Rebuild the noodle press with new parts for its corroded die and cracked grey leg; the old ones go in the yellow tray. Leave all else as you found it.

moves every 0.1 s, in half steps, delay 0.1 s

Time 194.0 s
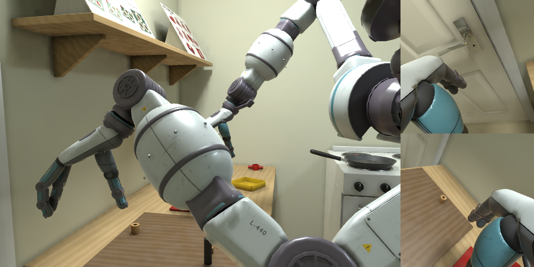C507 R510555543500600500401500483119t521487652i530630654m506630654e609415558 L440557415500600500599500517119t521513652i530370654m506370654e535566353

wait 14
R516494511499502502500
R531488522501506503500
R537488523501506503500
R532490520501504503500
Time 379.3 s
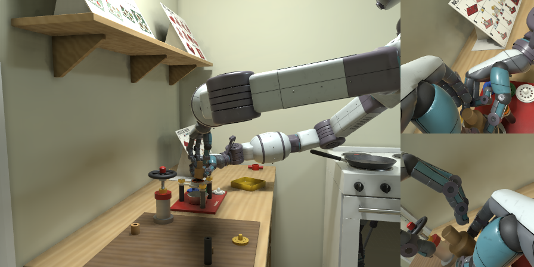C507 R499583582477531408403500524015t521533653i523581655m509556579e648548626 L500570581500600500551500414048t521475653i530408654m506406654e519505443

L501514502t500495500i500503500m499500500
R500500500 L501508502t500500501i501500500m500501500
Lt500496500i500503500m500502500
Lt500502500i500499500m500501500
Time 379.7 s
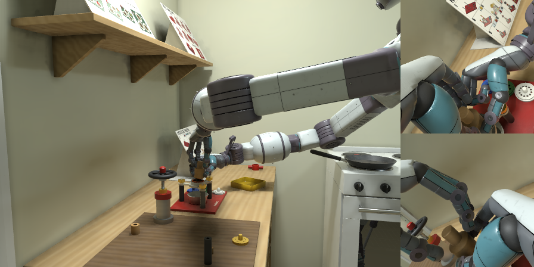C507 R499583582477531408403500524015t521533653i523581655m509556579e648548626 L500571581500600500551500414045t521474653i530410654m506408654e519506444

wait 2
L497500499t500496500i500504500m500503500
L496498500500498500500m500505500
L496498500i500504500
Lt500496500i500504500m500505500
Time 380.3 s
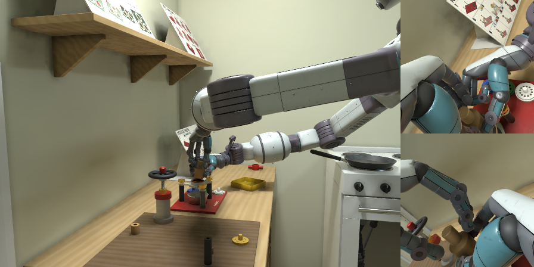C507 R499583582477531408403500524015t521533653i523581655m509556579e648548626 L500571581500600500552500414038t521471653i530413654m506412654e519506444

Li500504500m500505500
Lt500496500i500504500m500505500
Lt500496500i500504500m500505500
Lt500496500i500504500m500505500
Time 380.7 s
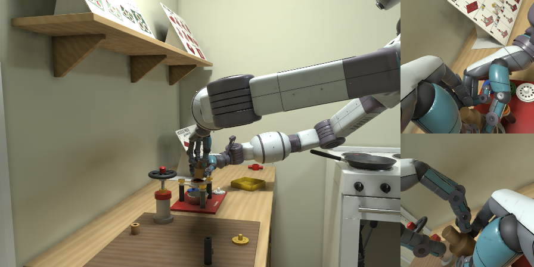C507 R499583582477531408403500524015t521533653i523581655m509556579e648548626 L500571581500600500552500414030t522468653i530417654m506417654e519506444

Lt500496500i500504500m500505500
Lt500496500i500504500m500505500
Lt500496500i500504500m500505500
Lt500496500i500504500m500505500
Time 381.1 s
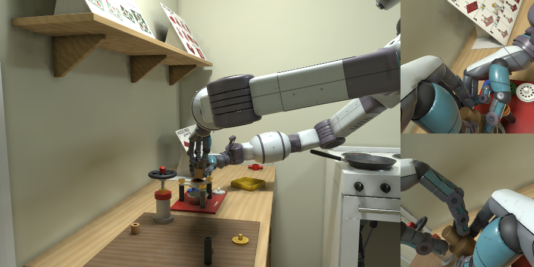C507 R499583582477531408403500524015t521533653i523581655m509556579e648548626 L500571581500600500552500414020t522463653i530422654m506424654e519506444

Lt500496500i500505500m500505500
Lt500501500i500499500m500505500
Lt500496499i500502499m500500499
Lt500490497i500505498m500501498
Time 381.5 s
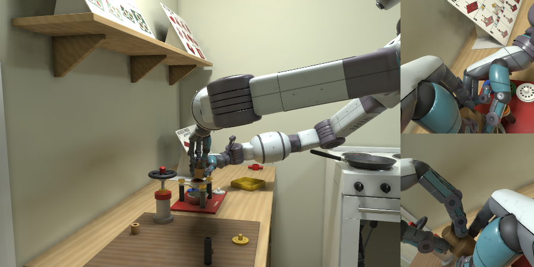C507 R499583582477531408403500524015t521533653i523581655m509556579e648548626 L500571581500600500552500414015t522462654i530425655m505429655e519506444

hold
Lt500492498
Lm501503499
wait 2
Rt501506499i501494499
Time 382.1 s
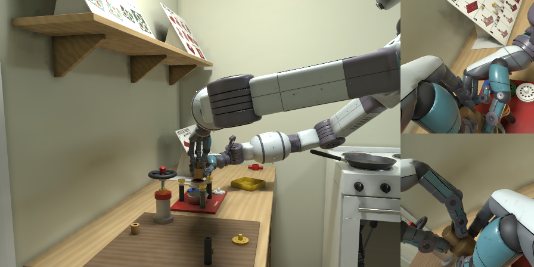C507 R499583582477531408403500524015t521533653i523581655m509556579e648548626 L500571581500600500552500414013t522460653i530425654m506428654e519506444

Rt501500500i500499500
Rt500499500i500501500 Lt501492498i500506498
Lt501491498
Rt500499500i500501500 Lm500503499
Ri500501500
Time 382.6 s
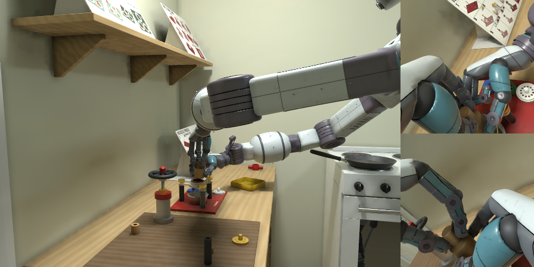C507 R499583582477531408403500524018t522531653i523583655m509556579e648548626 L500571581500600500552500414012t522459653i530425654m506428654e519506444

Rt499495500i499505500m500500501
Rt500493500i499508500m500499506 Li499506498
Rt500490500i499510500m500498509 Lt501490497
Rt500490500i499510500m500498509 Li499507498
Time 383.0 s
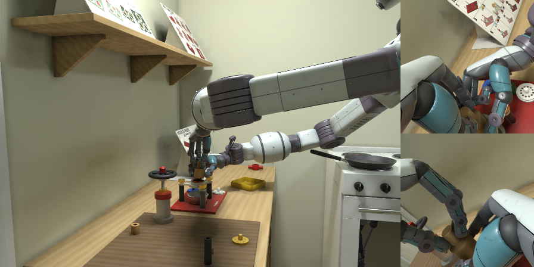C507 R499583582477531408403500524028t521524653i522591655m509554584e648548626 L500571581500600500552500414012t522459653i530425654m506428654e519506444

Rt500489500i499511500m500500507
Rt500493500m500501505
Lt501490497
hold
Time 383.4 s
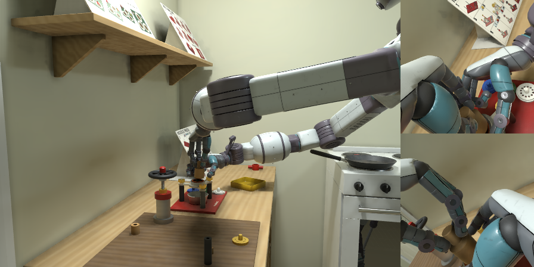C507 R499583582477531408403500524044t521514653i521602655m509554592e648548626 L500571581500600500552500414012t522459653i530425654m506428654e519506444

Rm500500501 Li500508498m500504499
hold
hold
hold
hold
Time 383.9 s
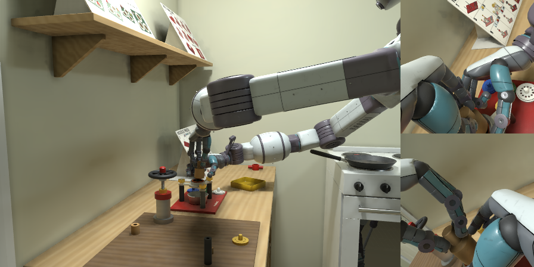C507 R499583582477531408403500524044t521514653i521602655m509554593e648548626 L500571581500600500552500414012t522459653i530426655m506428654e519506444

hold
hold
R498502501
hold
R500500500
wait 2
R505496513 L500496500
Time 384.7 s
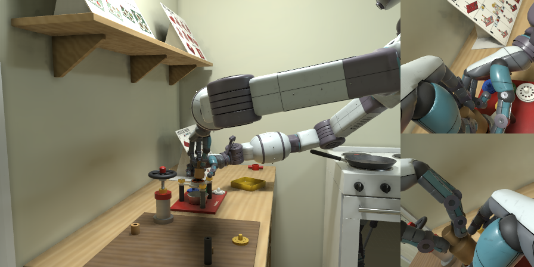C507 R498583582477531408403500524044t521514653i521602655m509554593e648548626 L500571581500600500552500414012t522459653i530426655m506428654e519506444

R507490528 L500490500
R511484544t500503500i500498500 L500484500
R513482552t500501500i500500499 L502482499
R514482558 L500482500
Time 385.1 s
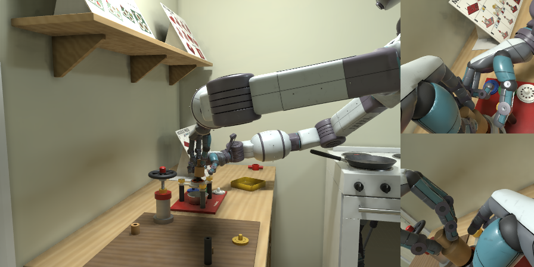C507 R500581589477531408403500524042t521515653i521601655m509554593e649547627 L500569581500600500552500414012t522459653i530426655m506428654e519505444

R515482555i500500499e509482513 L498482501
R512484550e507482514 L498482501
R511486544e505486511 L500484500e498486501
R509490531i500500501 L500490500
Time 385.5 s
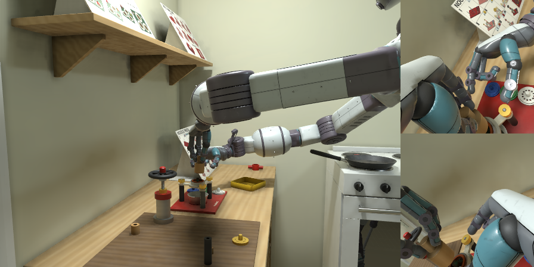C507 R503577601477531408403500524042t521515653i521601654m509554593e652543630 L500565581500600500552500414012t522459653i530426655m506428654e519503443

R504490521
R502498508 L500500500
L500500500
hold
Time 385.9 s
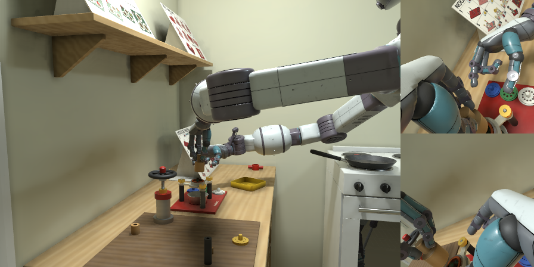C507 R504576604477531408403500524042t521515653i521601655m509554593e652543631 L499564581500600500552500414012t522459653i530426655m506428654e519502444

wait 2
Rt500497500i500504500
Rt500488501i500511501
Rt500480500i500522499
Rt500479499i500522498
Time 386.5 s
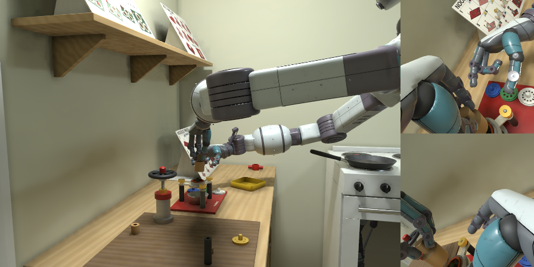C507 R504576604477531408403500524055t521507654i521610656m509554593e652543631 L499564581500600500552500414012t522459653i530426655m506428654e519502444

Rt501488499
Rt500491498i500507498
Ri501502499
hold
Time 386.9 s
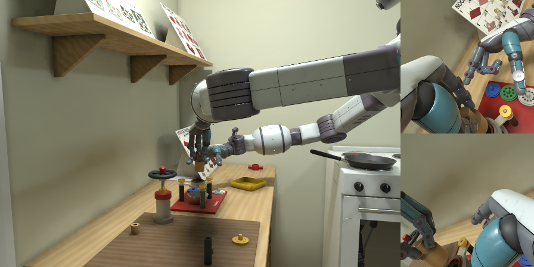C507 R504576604477531408403500524082t522489653i521629653m509554593e652543631 L499564581500600500552500414012t522459653i530426655m506428654e519502444

hold
hold
Ri500500501
hold
Ri500500501
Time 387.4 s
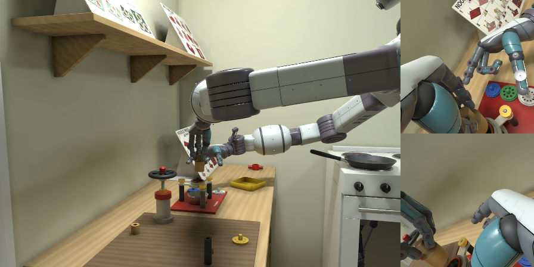C507 R504576604477531408403500524085t521487652i522629653m509554593e652543631 L499564581500600500552500414012t522459653i530426655m506428654e519502444

hold
Rt500504501i499495501
R499496498506500499500t500503501i499497501 L502500486
R498492496512500496500t500505501 L503500467502498499500
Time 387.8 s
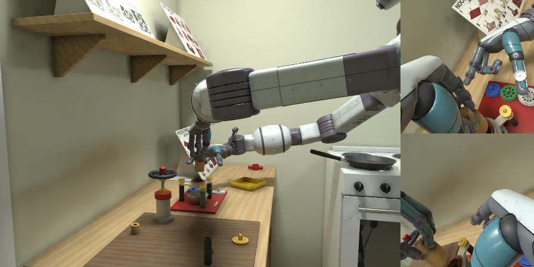C507 R504576604477531408403500524080t521489652i521624655m509554593e652543631 L500564581500600500552500414012t522459653i530426655m506428654e519502444

R499486494520500494500t500506501i500499500 L505496444505496497500
R502486490526500494500t500502501 L505494426507494496500e497502419
R501482488530500493500t500505501i500494501m500500499 L505494417507494496500e499500411
R501482488530500493500t500502500i500499500m499500500 L507496418505494497500e504502411
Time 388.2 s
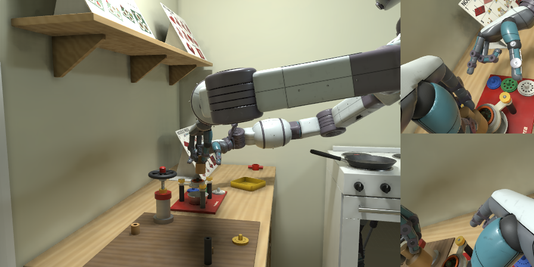C507 R504574602479546414403500524075t521493654i521622655m509554593e653536634 L501563569501600504555502416012t522459653i530426655m506428654e518503431

R501482488529500492500t500505500i500497500m500500501 L504500419504494495500e509506412
R501484488529500492500t500506499i500494499m500500501 L500502421504494495500e512506413
R498482487529500492500t500509499i500491499 L498504420504490495500e514504417
R499486485529500492500t500510500i500490500 L498510420503488496500e515504423
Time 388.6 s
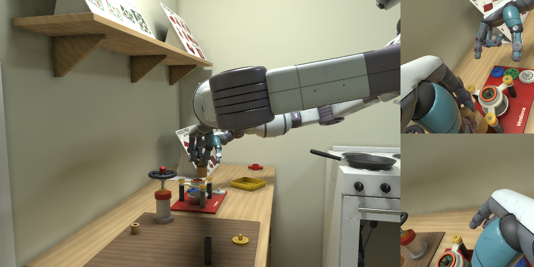C507 R504571601481564426403500524063t521501654i521615655m508554593e653523640 L501563552503600508559505419012t522459653i530426655m506428654e520504412

R496484484530498493500t500509500i500490499 L494512422500488500500e517504428
R495488482529496494500t500509496i500490493 L493520425500488500500e520506434
R492490479529496494500t501510489i502490487 L490524427499486498500
R492496475530494493500t502510485i503491484 L489526425499486498500
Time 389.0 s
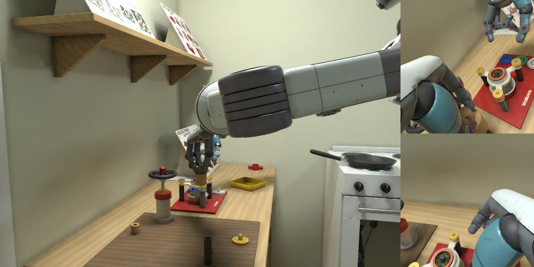C507 R503569597486581443403499523040t522516649i522598647m508554593e648512642 L500567533503599510567505426012t522459653i530426655m506428654e525506393

R488494472529492494500t502507487i502497492 L489522425498488501500
R488494468529492494500t501505490i501497494e462474497 L490522424498488501500
R489496465529492494500t501506495i501496497 L492526428500486500500e526500442
R490496467530494493500t500505497i501495497 L491530430500486500500
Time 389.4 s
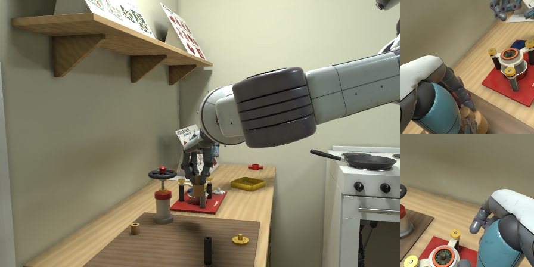C507 R501569591492591460401499517028t524524634i525592636m508554593e641507641 L498573517502600510574505433012t522459653i530426655m506428654e531507380

R490496467529494494500t500507499 L489536438499490498500
R490500467529492494500t500507500i500495500 L489548447497494499500
R488504468529492494500t500507500i500495500 L488556459498496501500
R487506466529494496500t500501500i500495500 L487560466
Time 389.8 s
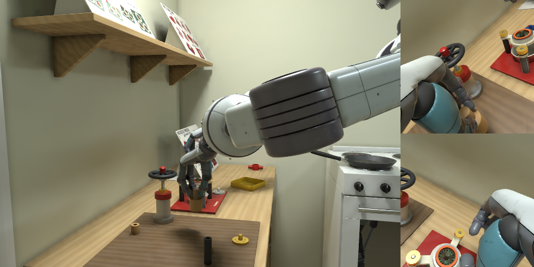C507 R500569586497597477401500513018t524532634i525587635m508554593e635505640 L496580507501600509577505437012t522459653i530426655m506428654e535509373

R491516469528496497500t500500499i500495500 L487560471e512514485
R489518474525500496500t501500500 L487554475e510512488
R492516479519500497500t500502500i500498500 L491542482e507510492
R495514485513500498500t500499500i500499500m500500499 L494530488
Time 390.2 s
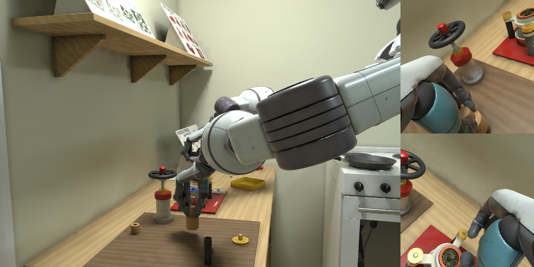C507 R497572580500600497401500511014t524534633i526581635m508554593e624504635 L493594500501600509578505437012t522459653i530426655m506428654e538513369

R499510494506500499500t500502499i501496499m500500497 L496514493
Rt500501500i500499500m500500499 L499504498
Rt500501500i500499500
Rt500501501i500502501m500500502
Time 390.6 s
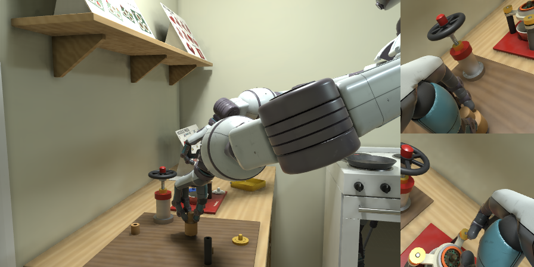C507 R497573580500600500401500511011t524535633i526579635m508554591e623505635 L492595500501600509578505437012t522459653i530426655m506428654e538514369

hold
Ri500501500 L501502502
L501506502
L499506503
L498506501
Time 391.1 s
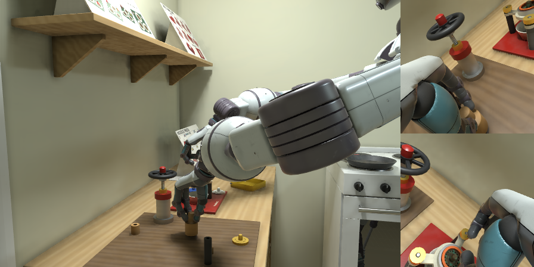C507 R497573580500600500401500511011t524536634i526581635m508554593e623505634 L493596500501600509578505437012t522459653i530426655m506428654e538514369

L500506500t502490497i499508497m501504498
L499508498
L500508500
L500508500
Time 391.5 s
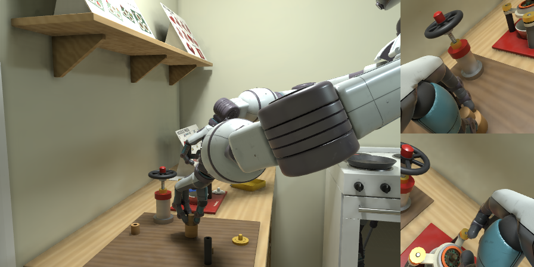C507 R497573580500600500401500511011t524536634i526581635m508554593e623505635 L492597500501600509578505437012t522460653i530426654m506429654e538515369

L500508500
L500500500
hold
L500500500
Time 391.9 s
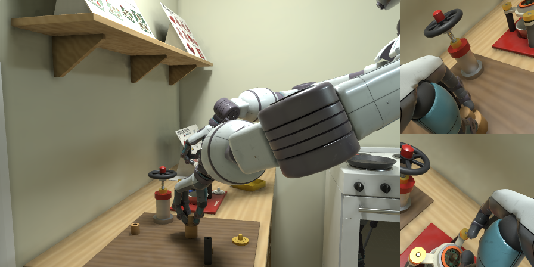C507 R497573580500600500401500511011t524536634i526581635m508554593e623505634 L492598500501600509578505437012t523460653i530426654m506429654e538515370

hold
hold
hold
hold
hold
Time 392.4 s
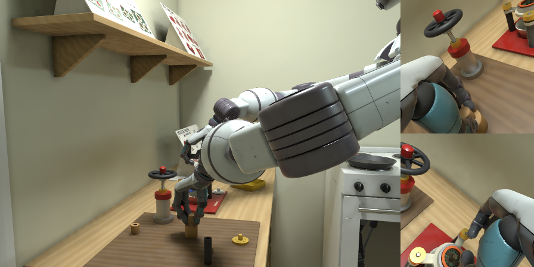C507 R497573580500600500401500511011t524536634i526581635m508554593e623505635 L492598500501600509578505437012t523460653i530426654m506429654e538515369

Lt500495499i500504499m500501499
Lt500501500i500501500m500501500
Li500499500m500499500
hold
Lt500500499i500499500m500499500
Lt500501500i500499500m500499500
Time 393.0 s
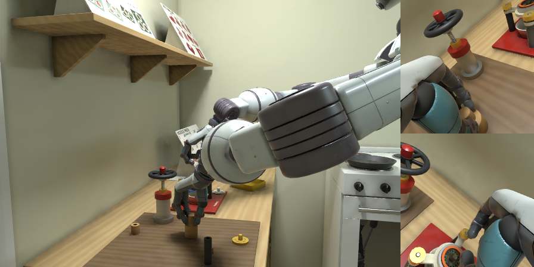C507 R497573580500600500401500511011t524536634i526581635m508554593e623505634 L492598500501600509578505437015t523462653i530424654m506428654e538515369

Lt500505500i500495500m500494500
Lt499510501i500490500m500486500
Lt499511500i500488500m500485500
Lt499510500i500490500m500488500
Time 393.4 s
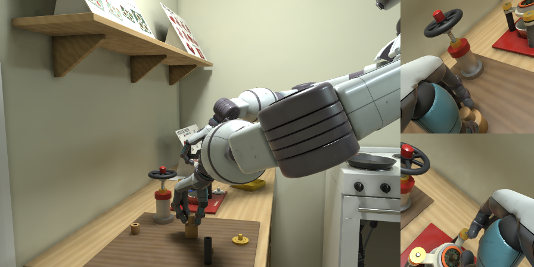C507 R497573580500600500401500511011t524536634i526581635m508554593e623505635 L492598500501600509578505437031t522469653i530417654m506418654e538515369

Lt500505500
hold
hold
hold
hold
